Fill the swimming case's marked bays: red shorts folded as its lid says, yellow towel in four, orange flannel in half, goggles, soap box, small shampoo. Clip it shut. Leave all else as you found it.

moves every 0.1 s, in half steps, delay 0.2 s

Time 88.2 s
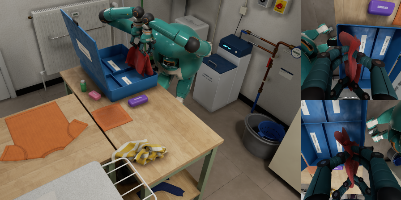C540 R489724653498600499582502557000t500491642i512507644m488507644e433689695 L505724631499600499418498443002t500509643i512490645m488491645e571689603

R507546505502500498500 L505544503
R512540508 L509540506
R514538510 L512538508
R511534506 L510536508
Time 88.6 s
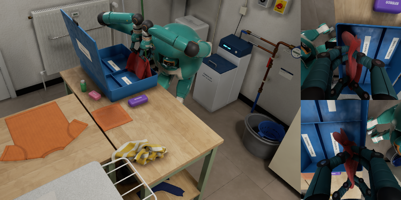C540 R491734654500600500582500557000t500491642i512507644m488507644e431693695 L506734632500600500418500443002t500509643i512490645m488491645e571693600

R495524495e497504505 L495526497
R477514484 L479516484
R467510477 L469512477
R467510475 L467512477
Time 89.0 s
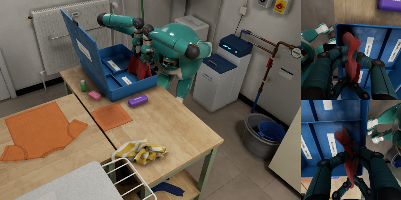C540 R490739654500600500582500557000t500492642i512507644m488507644e430695696 L505740632500600500418500443002t500509643i512490645m488491645e571697599

R469510475 L467508477
R470510479 L470506479
R470514479 L470510479
R470516479 L470514481
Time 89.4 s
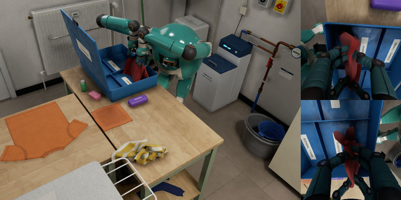C540 R483742649500600500582500557000t500492642i512507644m488507644e428698697 L498742627500600500418500443002t500509643i512490645m488491645e566699600

R472518479 L470516479
R474518480 L470516479
R474514480 L472514479
R474512482 L474514480
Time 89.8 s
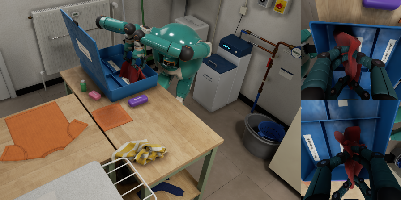C540 R477745644500600501582500557000t500492642i512507644m488507644e427701698 L492745622500600500418500443002t500509643i512490645m488491645e562701602

R484508489 L483508487
R493502495
hold
hold
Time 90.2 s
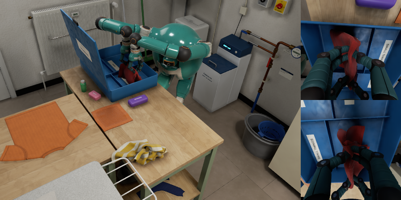C540 R473747641500600500582500557000t500492642i512507644m488507644e426702698 L488747619500600500418500443002t500509643i512490645m488491645e560702603

hold
R500502498500514500500 L498502498
R497504496500526500500 L495502497
R495504497500530500500e501494504 L493504495
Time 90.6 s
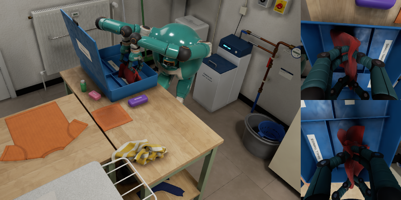C540 R473747641500600500584500554000t500492642i512507644m488507644e426702698 L488747619500600500418500443002t500509643i512490645m488491645e560702603

R493504497500530500500 L495504495
R493504497500532500500 L495504497
R495506497500532500500i500481491 L493504495
R495506495500530500500 L493506495
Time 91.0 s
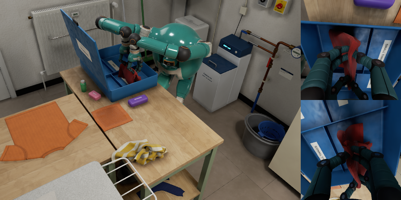C540 R472748641500600500595500530000t500492642i512507644m488507644e426701698 L487748618500600500418500443002t500509643i512490645m488491645e559703604

R495506495500528500500 L493506495
R490506492500520500500t500524485i500481490 L490506492
R483508487500512500500 L486504488
R479508486500506500500 L481506485
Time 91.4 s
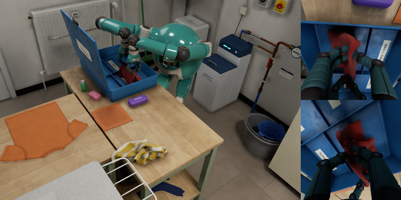C540 R470749639500600500599500514000t500492642i512507644m488507644e426702698 L485749617500600500418500443002t500509643i512490645m488491645e557704604

R479506486500504500500m500481490 L481506483
R481504487500504500500 L483504485
R481506487498504502500 L485504484
R481506485498504502500 L483504485
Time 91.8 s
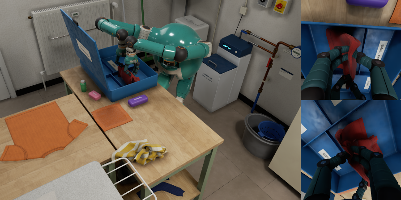C540 R466751636501600501599499510000t500492642i512507644m488507644e426703698 L481750614500600500418500443002t500509643i512490645m488491645e554705606

R481506487500504500500 L481506487
R486504492500504500500 L488504492
hold
hold
